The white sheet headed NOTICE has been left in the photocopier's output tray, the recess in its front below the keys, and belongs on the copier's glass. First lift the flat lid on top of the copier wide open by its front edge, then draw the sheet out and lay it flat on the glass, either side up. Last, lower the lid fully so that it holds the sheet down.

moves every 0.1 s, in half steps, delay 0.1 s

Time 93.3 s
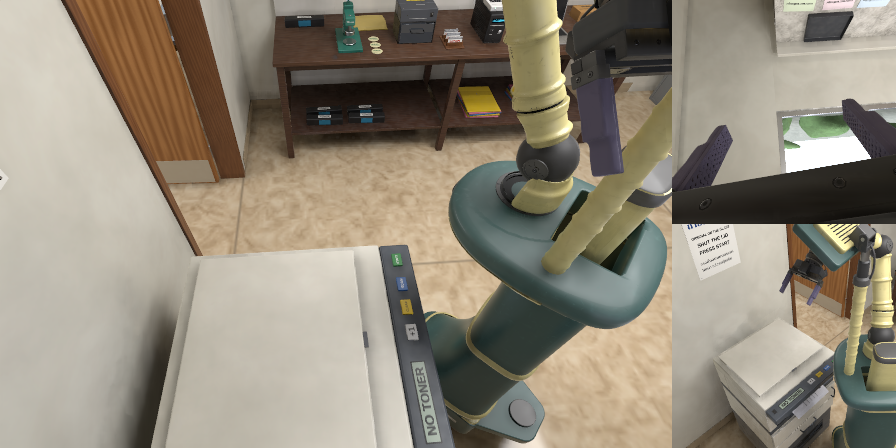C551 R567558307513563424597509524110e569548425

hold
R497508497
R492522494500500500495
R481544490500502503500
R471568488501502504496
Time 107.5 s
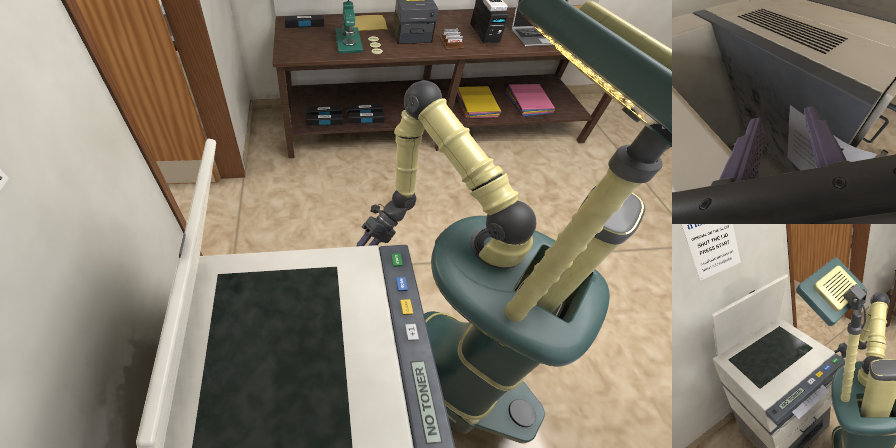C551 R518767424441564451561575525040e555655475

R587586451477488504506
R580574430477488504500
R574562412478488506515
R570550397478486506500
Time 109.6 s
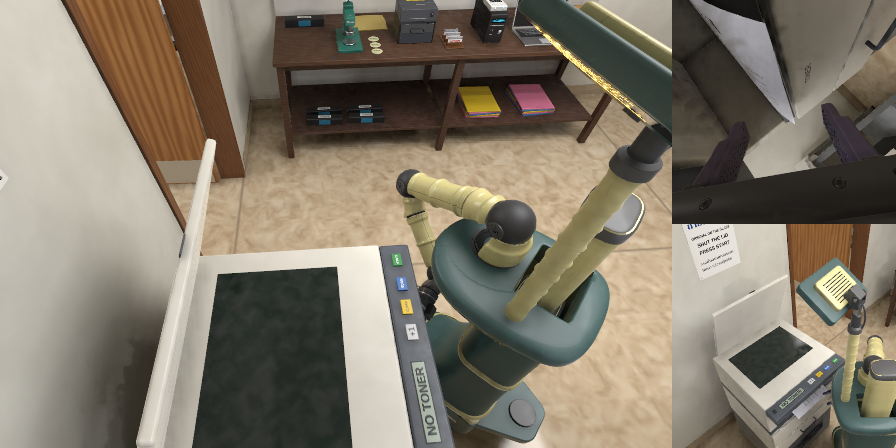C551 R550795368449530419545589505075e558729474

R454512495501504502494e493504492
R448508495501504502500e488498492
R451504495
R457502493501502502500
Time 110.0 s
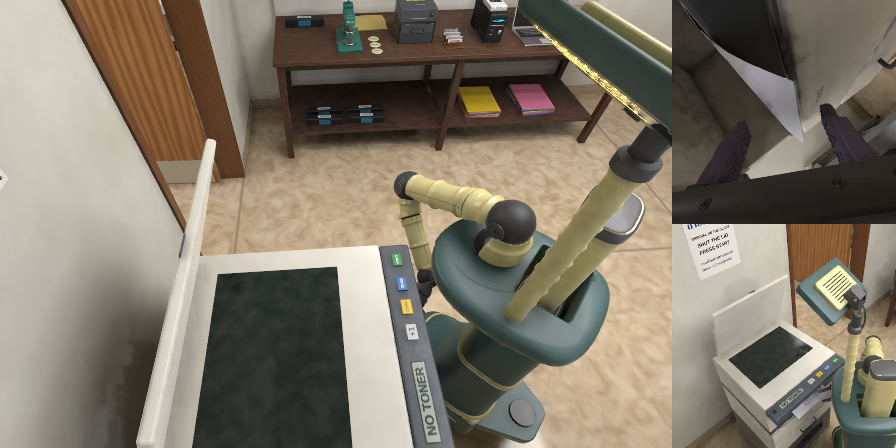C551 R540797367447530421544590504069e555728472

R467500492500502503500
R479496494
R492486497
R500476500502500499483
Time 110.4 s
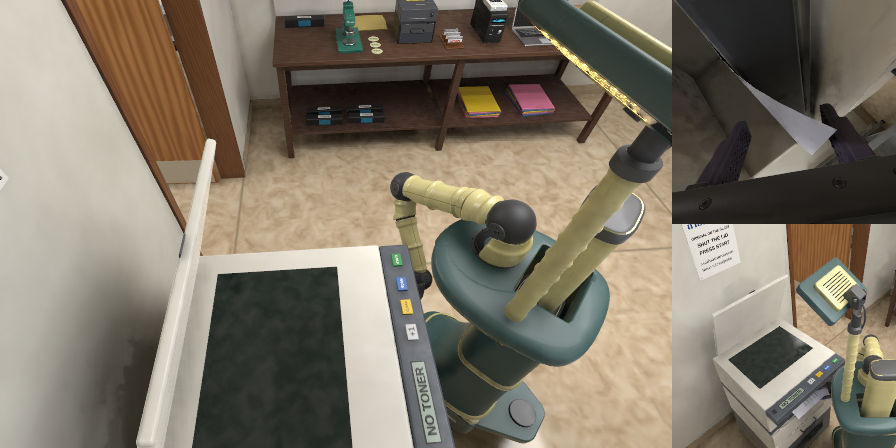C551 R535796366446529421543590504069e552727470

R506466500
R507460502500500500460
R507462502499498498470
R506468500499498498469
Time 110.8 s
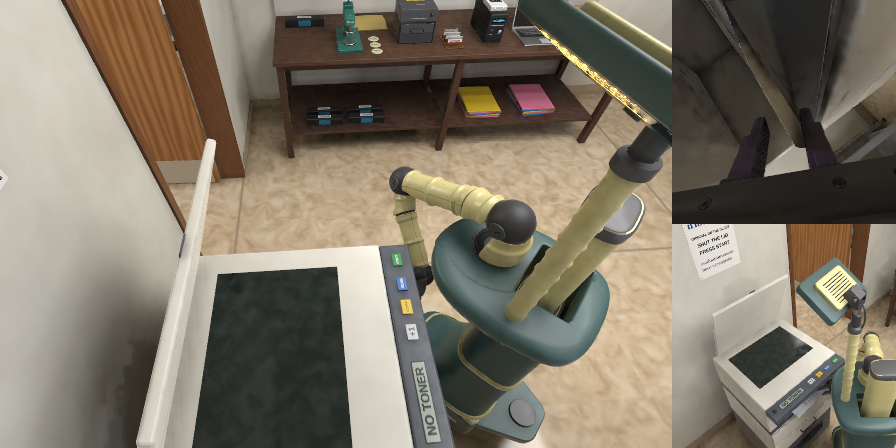C551 R536788366447530421544590504022e551722472

R504476499
R503486500
R503492500
hold
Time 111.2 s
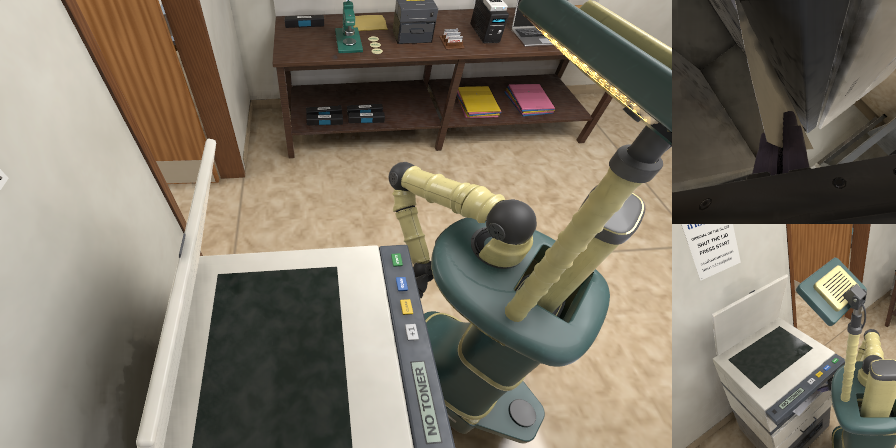C551 R537784366447530421544589504002e551719473

R504496507499500498500
R507496515499498496500
R517492525499498490500
R524490537499498487500
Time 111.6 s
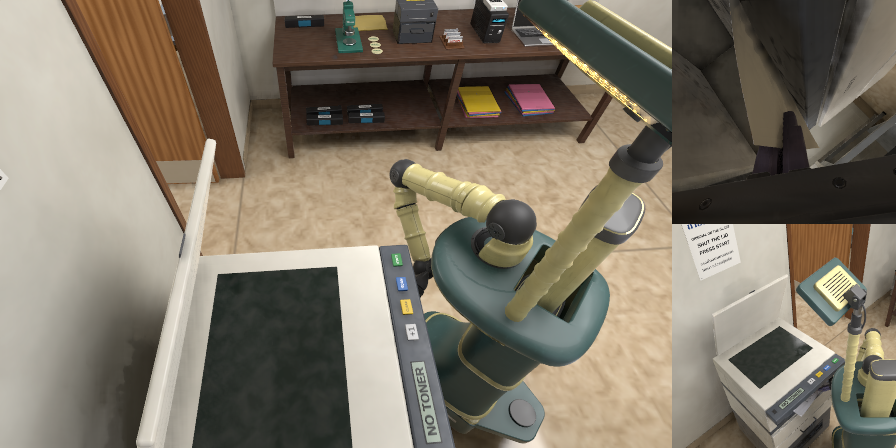C551 R538784369449532420548588504002e552716475

R531486548500498484500
R534484555500498482500
R540482561500498479500
R541480562500498479500e537428534
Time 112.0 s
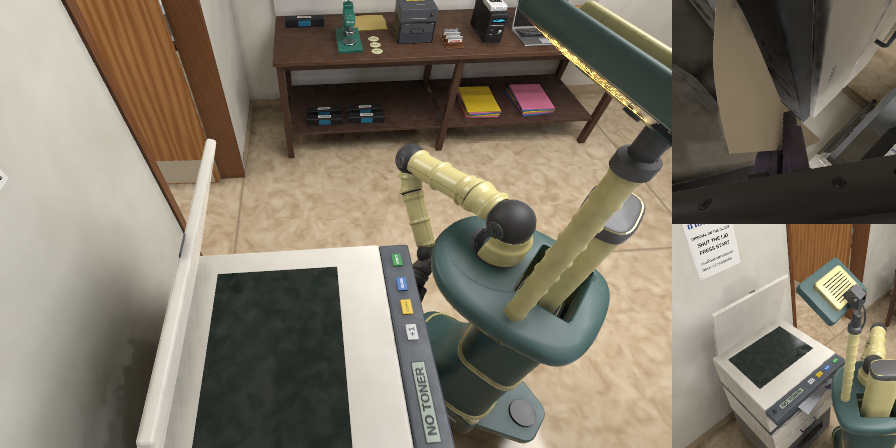C551 R545780381454538420559581505002e557703482

R539478564501500480500e536424529
R535478565501500483500
R533478569502500485500
R530476574502502485500
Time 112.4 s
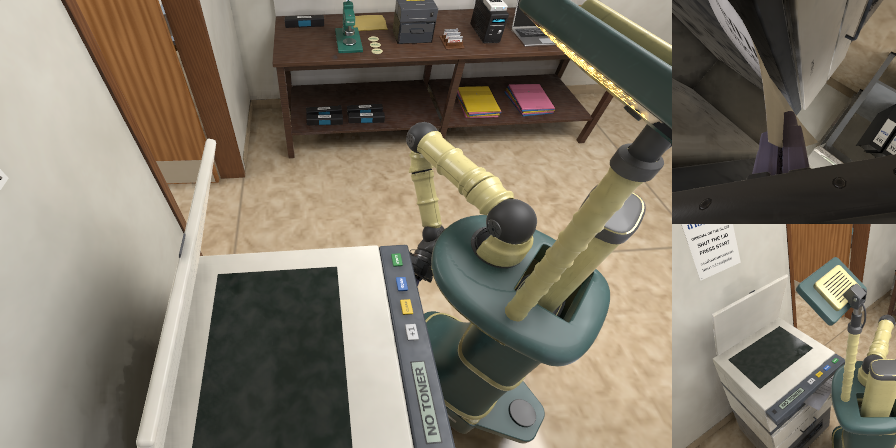C551 R553776395460545420569572506002e564686487

R524474580504502486500
R514474583504502489500
R502474591505504490500
R492472597505504490500
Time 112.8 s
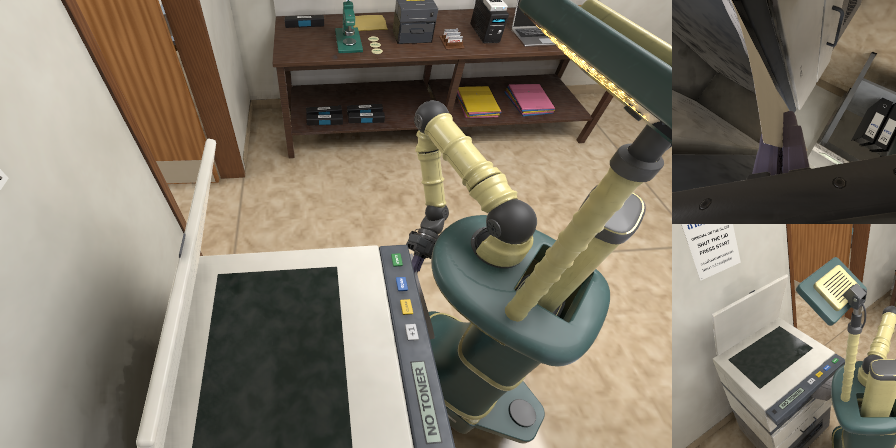C551 R557770414462551423575566506002e566667486

R485472598503504492500
R479470601503504492500
R476464603503504492500
R476456606503502492500
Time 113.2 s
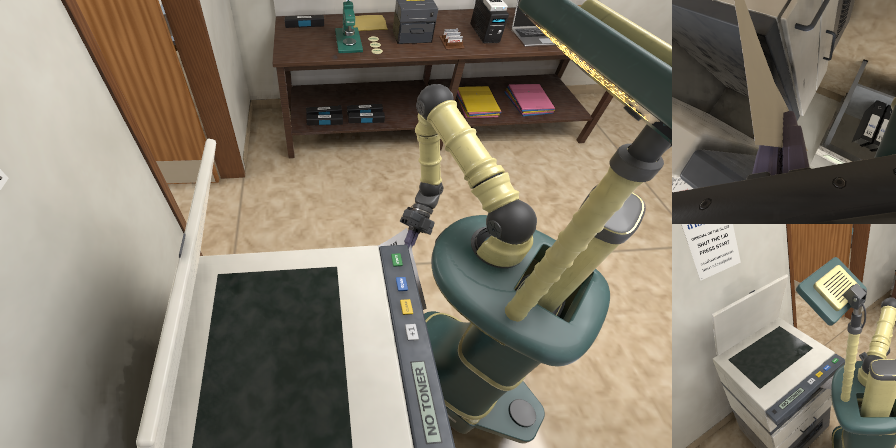C551 R552763436464556425579560506002e564653481

R471448604502502490500
R469438598502502490500
R466428585502502490500
R465418570501500489500
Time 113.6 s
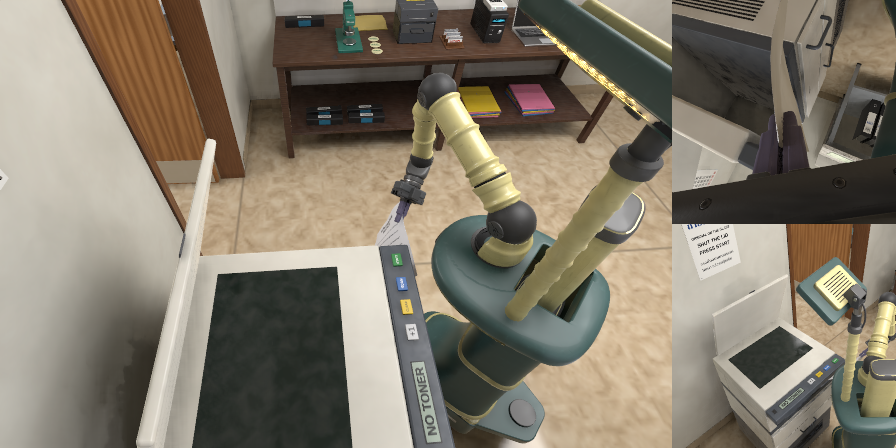C551 R546750457467560427584554506002e563641474

R461410547499498490500
R460402527498498491500
R464394510496500493500
R467386499496498493500
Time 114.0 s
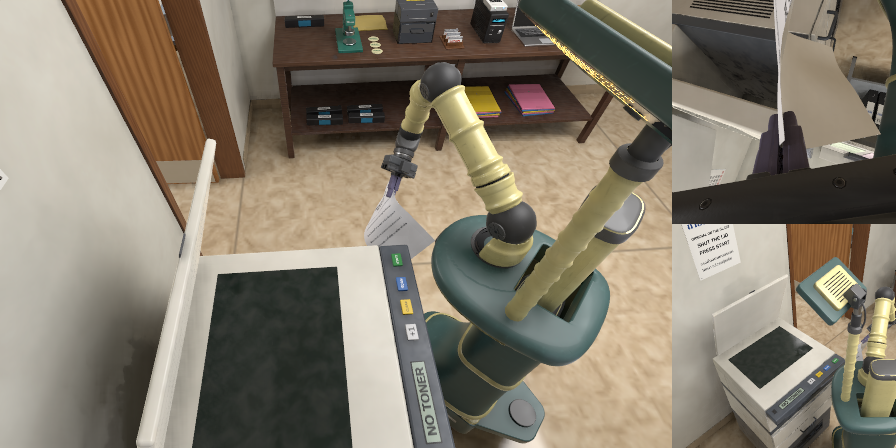C551 R538729464472561426587548507002e562629463

R468380488496498495500
R468378478498498494500
R464378471498498494500
R463380466498498494500
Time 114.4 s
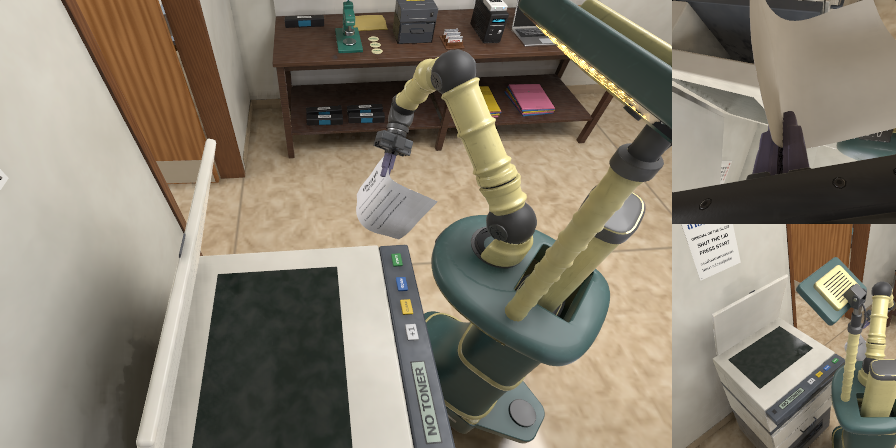C551 R531703460476562425589544507002e565615449

R460384460498500494500
R461390452500500494500
R463400445500500494500
R467414444500500494500
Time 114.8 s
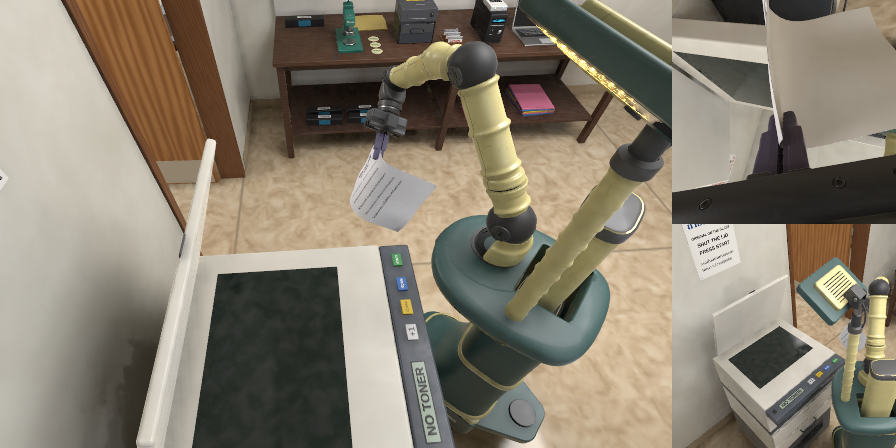C551 R523679450479563425591540507002e569604435

R475436456
R484458469500500497500
R493478482
hold
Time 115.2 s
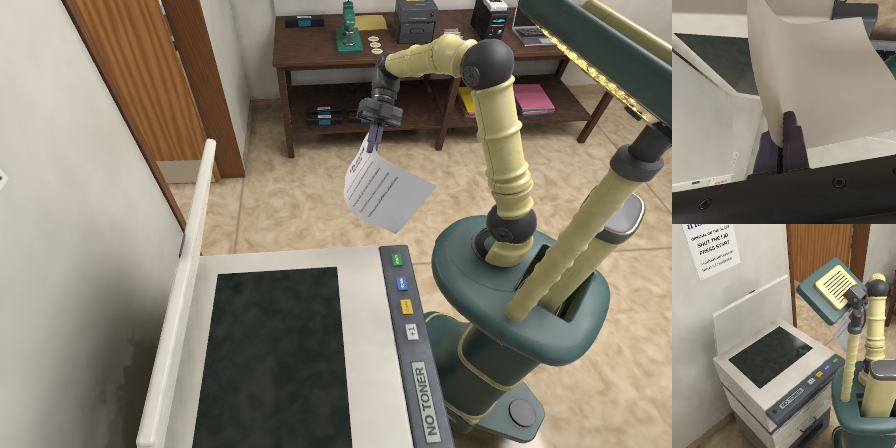C551 R519669443480564426592538508002e572600428

R500500500
hold
hold
hold
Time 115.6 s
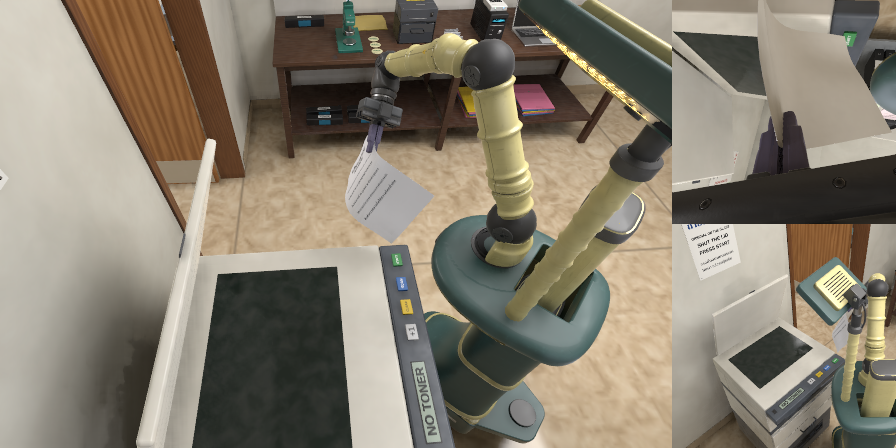C551 R519669443480563425592538507002e572601428

hold
hold
hold
hold
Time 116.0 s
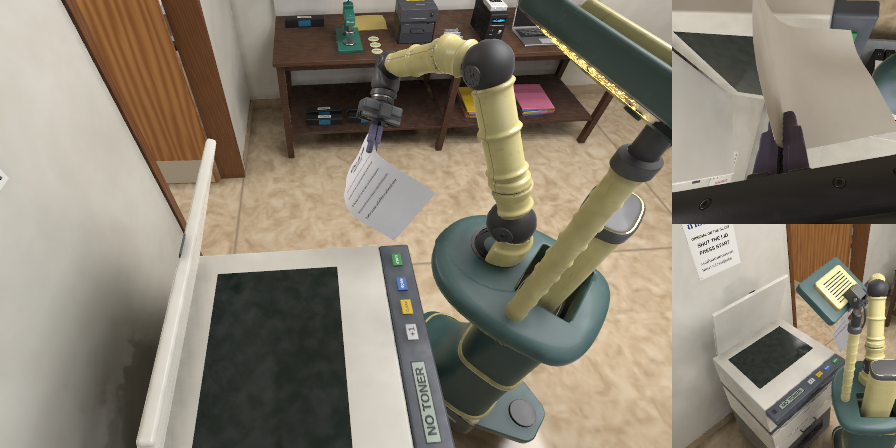C551 R519669443480563425592538507002e572601428

hold
hold
hold
R492498488
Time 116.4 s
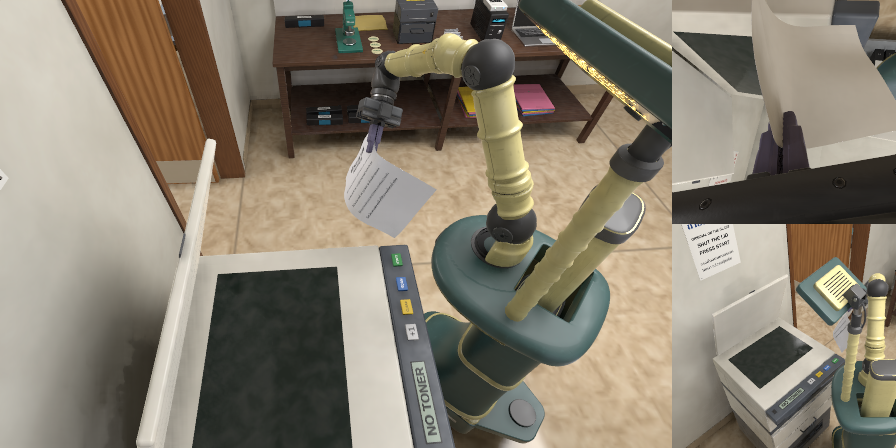C551 R519669443480563425592538507002e572601428

R484496472500498497500
R473492454499498496500
R463490439498498494500
R453490419499498493500
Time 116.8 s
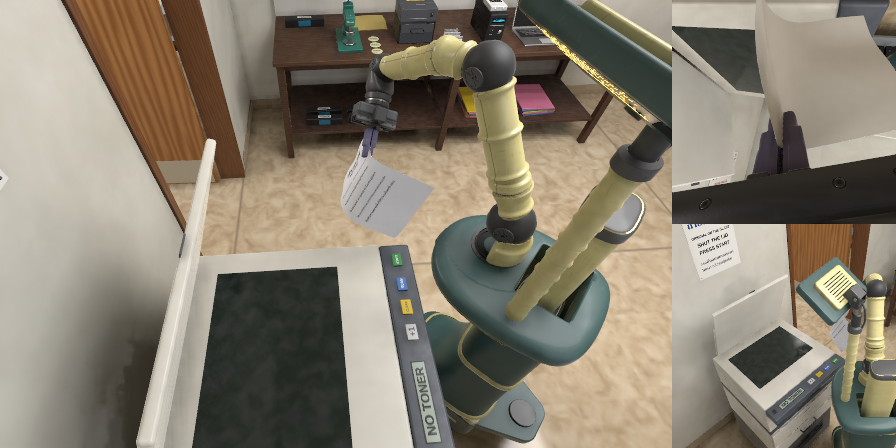C551 R513668434483563425593535508002e571600425

R446490401498498491500
R441488387499498493500
R440488385499500493500
R438492387
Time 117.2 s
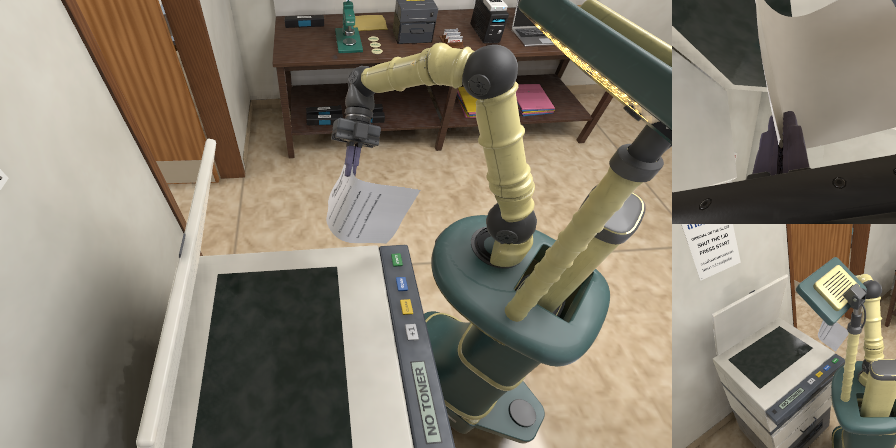C551 R501666411487564424595530509002e570598416

R437496388499500496500
R435500389
R435502389
R437500388500500503500
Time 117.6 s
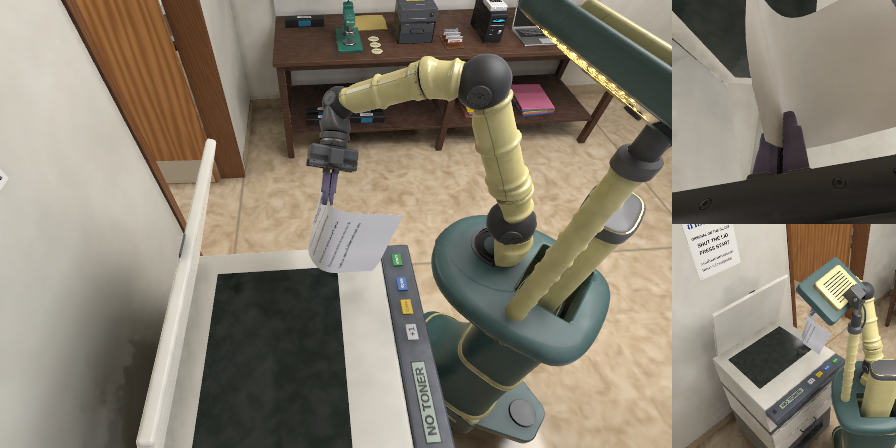C551 R487666387489564424596528509002e564600409

R437498385
R436498386500502506500
R437500388499500508500
R438502389499500511500
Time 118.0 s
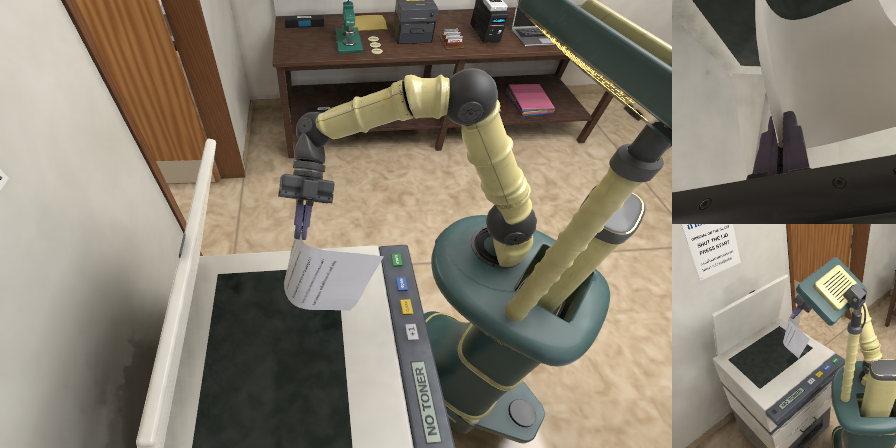C551 R474666362487563424595531510002e556604402

R437504391498500513500
R434510388498502515500
R433516386496502517500
R432518392496500520500
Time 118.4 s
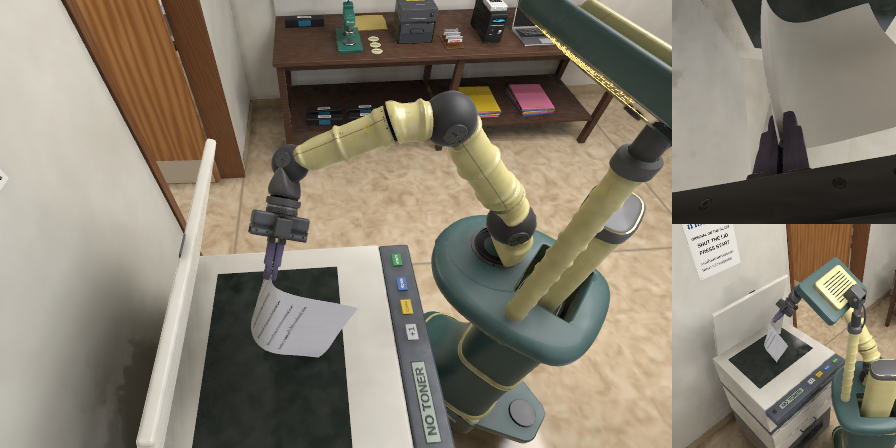C551 R460668338481560423591540509002e546610393

R433522402496500520500
R442524418496502517500
R455522433498502515500
R471516451499500511500
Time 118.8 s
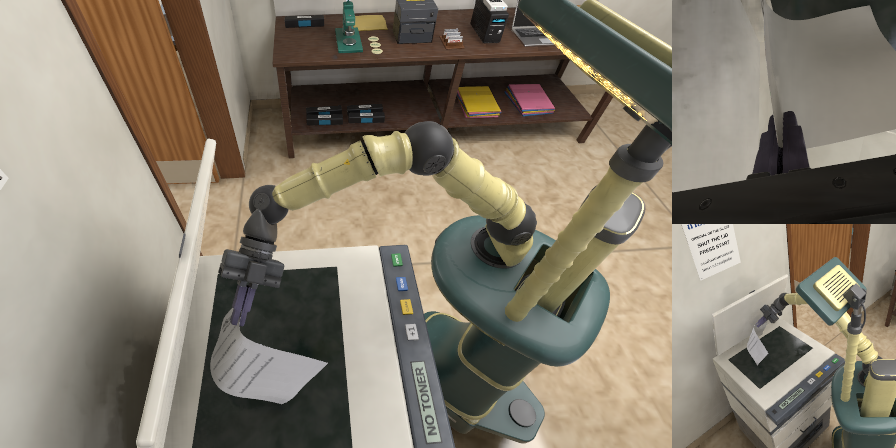C551 R448673319474556421586551508002e537620384

R482510470498500507500
R491504487
hold
hold
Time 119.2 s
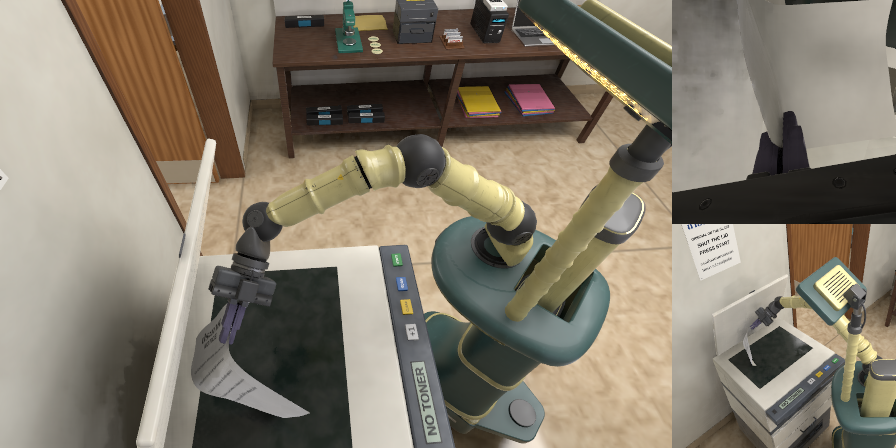C551 R446674314472554421584554507002e535622382

hold
hold
hold
hold
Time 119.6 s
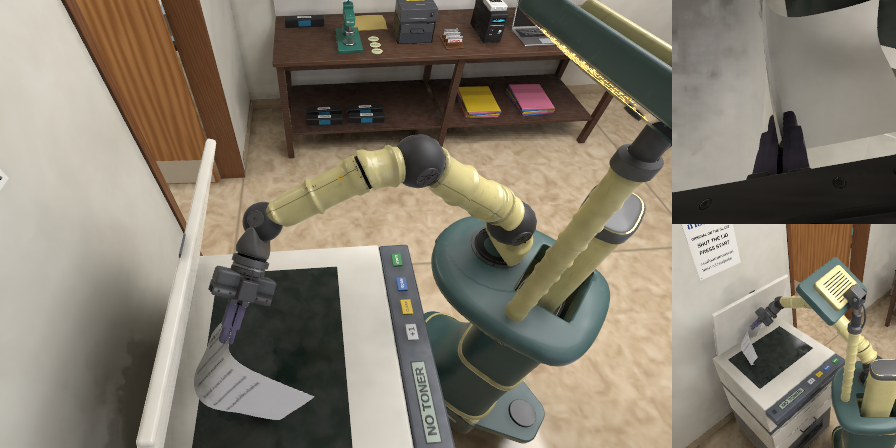C551 R446674314472554421584554507002e535622382

hold
hold
hold
hold
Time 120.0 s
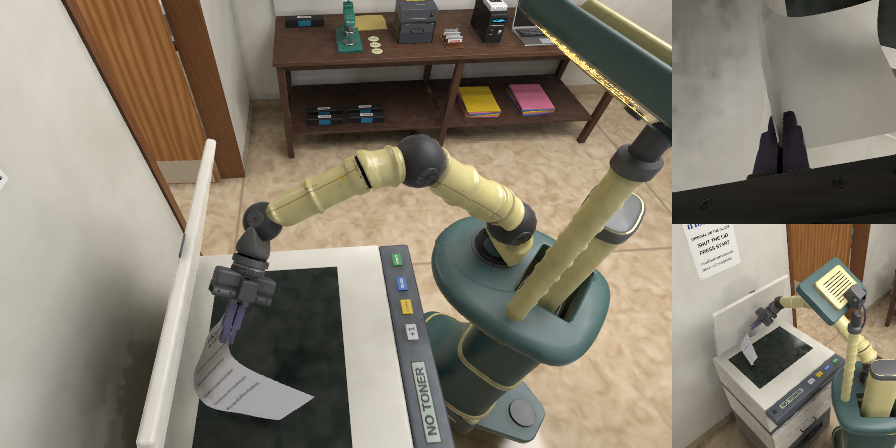C551 R446674315472554421584554507002e535622382

hold
R501492504501500504500
R505484512499500508500
R507480523499500511500
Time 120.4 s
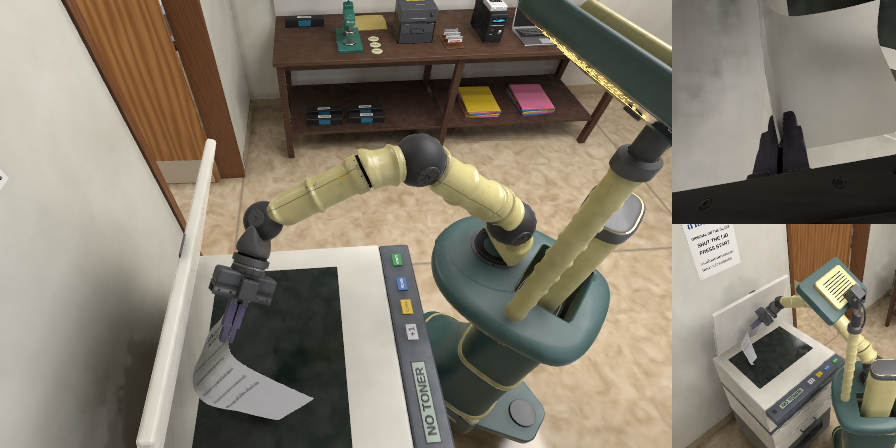C551 R446673315471554421582556507002e537621383

R506484534499500511500
R507496542499500511500
R510512545498500510500
R512526548498500507500
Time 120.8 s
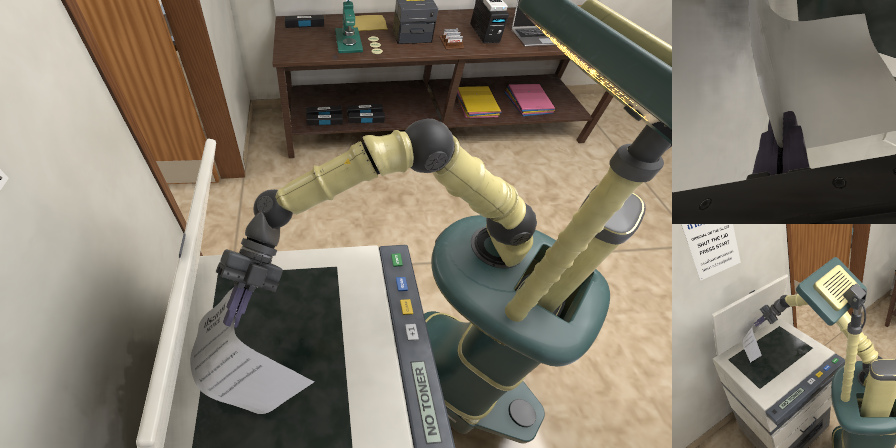C551 R447672324466550420578563507002e540617389

R514536546500498506500
R517542544500498506500
R521546540500500506500
R526550539
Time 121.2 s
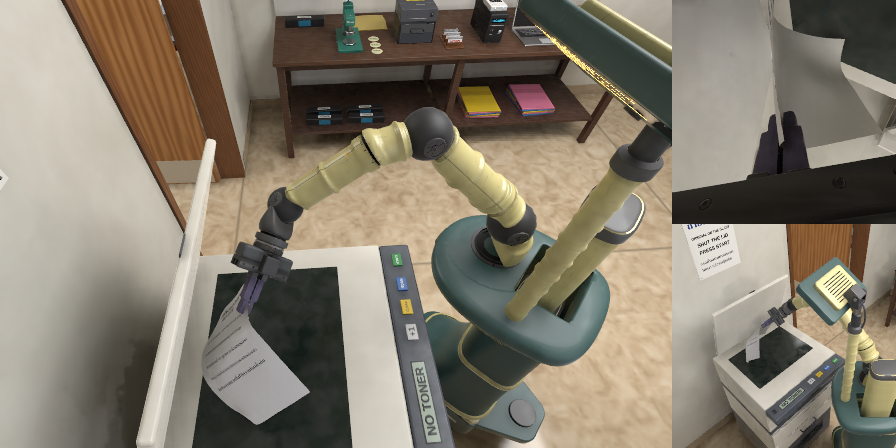C551 R451681333464548420575566507002e540616396

R530550535501500504500
R535552531500500506500
R538552531499500508500
R539552530499498508500
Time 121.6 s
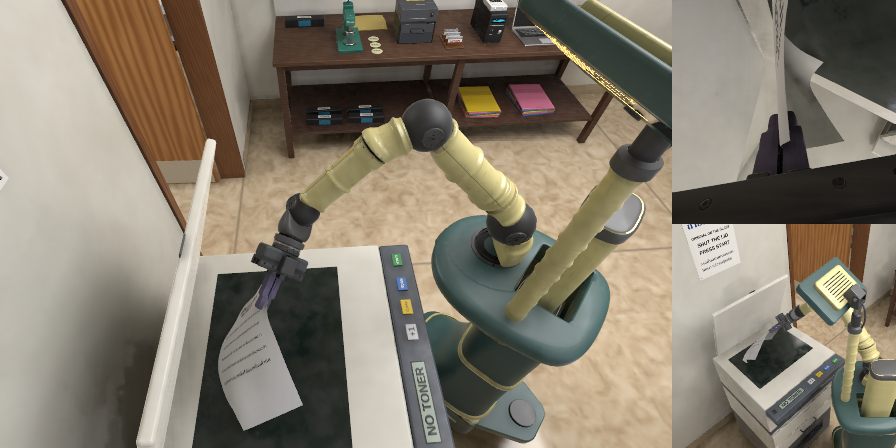C551 R458692341462546420572569506002e540615401

R538552528501498507500
R538550523499500508500
R537548521499500508500
R534550518498500510500
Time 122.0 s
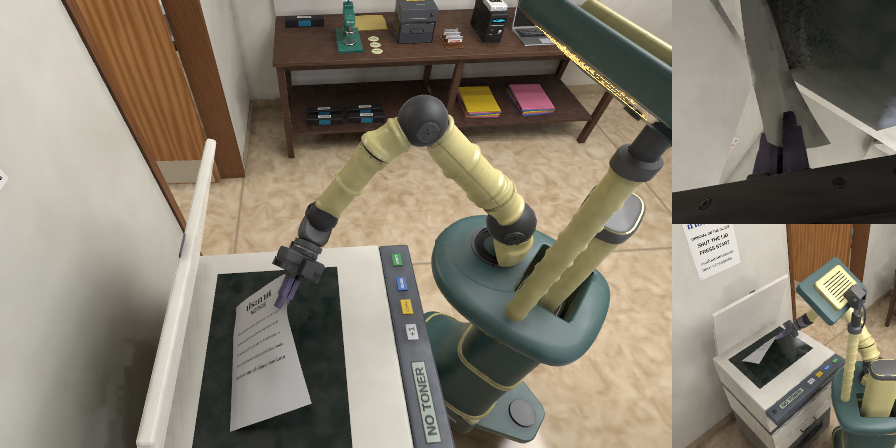C551 R467704346459543420567574506002e539617406

R530552516499498511500
R526552512498498513500
R525552510499500514500
R522552507499500514500
